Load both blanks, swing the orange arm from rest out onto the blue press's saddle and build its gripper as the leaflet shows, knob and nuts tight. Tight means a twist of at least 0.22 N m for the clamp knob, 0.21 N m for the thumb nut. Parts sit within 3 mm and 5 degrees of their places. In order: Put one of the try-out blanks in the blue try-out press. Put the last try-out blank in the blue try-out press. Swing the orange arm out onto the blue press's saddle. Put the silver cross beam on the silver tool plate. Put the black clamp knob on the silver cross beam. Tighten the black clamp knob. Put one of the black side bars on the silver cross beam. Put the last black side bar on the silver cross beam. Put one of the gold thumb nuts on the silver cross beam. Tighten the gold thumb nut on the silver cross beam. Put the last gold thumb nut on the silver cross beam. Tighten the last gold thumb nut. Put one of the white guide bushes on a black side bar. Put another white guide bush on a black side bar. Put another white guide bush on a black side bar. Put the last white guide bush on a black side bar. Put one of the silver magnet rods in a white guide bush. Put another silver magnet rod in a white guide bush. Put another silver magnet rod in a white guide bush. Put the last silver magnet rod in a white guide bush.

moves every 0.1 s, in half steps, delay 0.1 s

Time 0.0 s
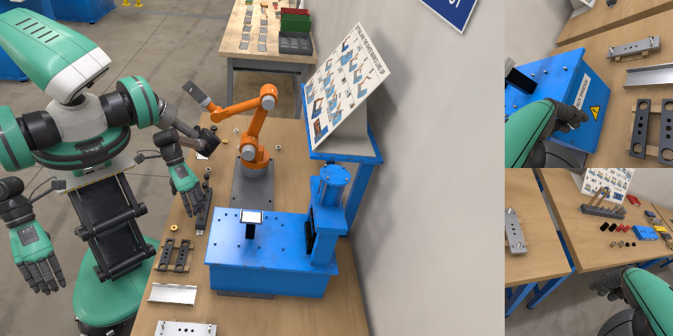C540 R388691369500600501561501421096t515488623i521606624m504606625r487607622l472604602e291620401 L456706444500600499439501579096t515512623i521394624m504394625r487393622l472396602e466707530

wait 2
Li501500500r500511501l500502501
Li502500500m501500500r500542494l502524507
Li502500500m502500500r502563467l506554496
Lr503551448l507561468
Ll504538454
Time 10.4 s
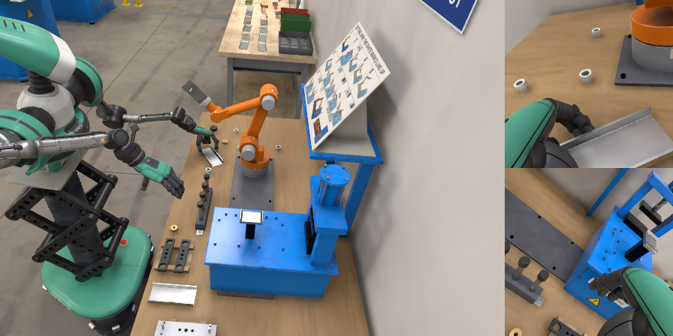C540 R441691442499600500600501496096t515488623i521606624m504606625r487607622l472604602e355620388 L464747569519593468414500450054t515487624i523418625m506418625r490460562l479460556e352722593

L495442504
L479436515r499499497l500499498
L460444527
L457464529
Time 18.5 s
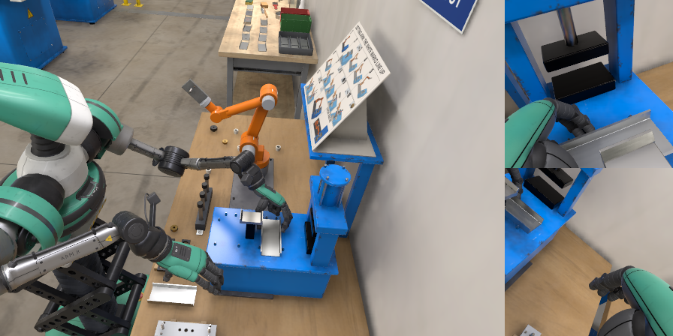C540 R476675355500600501600500500096t515488623i521606624m504606625r487607622l472604602e382625305 L528703420498590456400501506059t515490625i523416626m506417625r490457555l478458551e442699487

R469486434498486501500 Lt500508499i500493500m500492500r500502504l500501503
R470532435498488501500 Lt500506500i500495500m500491501
R477550448498490501500 L500498500t500503500i501499500m500491501r500502507l501502506
R483546463498492501500e518648497 L501494502t500499500i501502499r500500504
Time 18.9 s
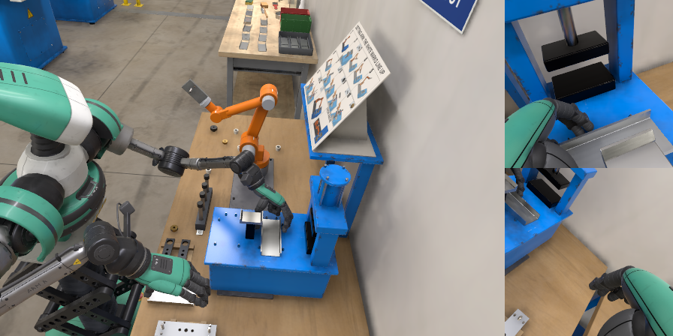C540 R470671342500600501599500510096t515488623i521606624m504606625r487607622l472604602e376648297 L528703420498590456400501506071t515495624i523410626m507410625r490458558l478459553e442699487

R489530478 L503472515t500498500i501502500r500500503l500500503
R494512492 L504444529i500501500m500503500r500500502l500500502
L508420538m500506500r500500502l500500502
L514406542m500507500r500500502
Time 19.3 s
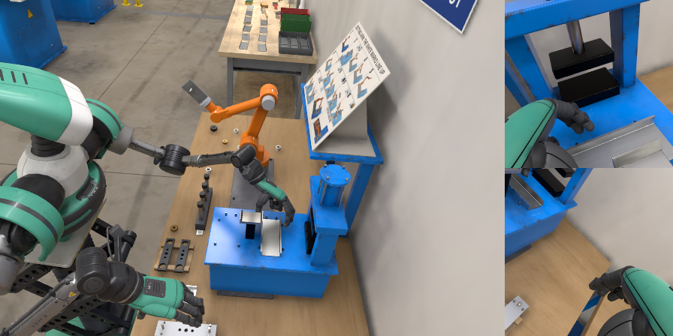C540 R468677337500600500599500514096t515488623i521606624m504606625r487607622l472604602e378669297 L529698423498590456400501506071t515494624i524412625m507405626r490459563l478460557e443697488

L502408530501506502500
L481420511501514502500r500501501
L453448480500522500500r500501501
L428478449500528500500
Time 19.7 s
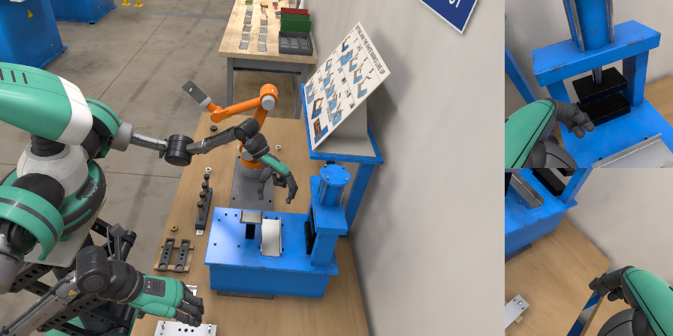C540 R468677337500600500599500514096t515488623i521606624m504606625r487607622l472604602e378669297 L528679429496590457401501511067t515494624i524412625m506412626r490459565l478461559e448687490

L414498434502534499500e492518493
L414502430502536499500e495510504
L414504430500534500500e500504503
R500500500 L414502430500534500500e499502496
